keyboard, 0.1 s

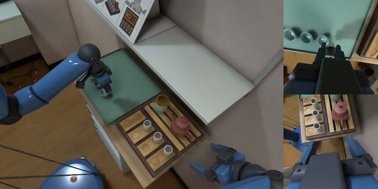R 240 614 175, -38 76 52, 81 0 59, 94. L -127 674 495, 14 98 11, 59 1 -81, 30. Base. Camera 778, 4 83 56, 100 -5 0

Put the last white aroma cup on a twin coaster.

L> d15 f1 s12 x3
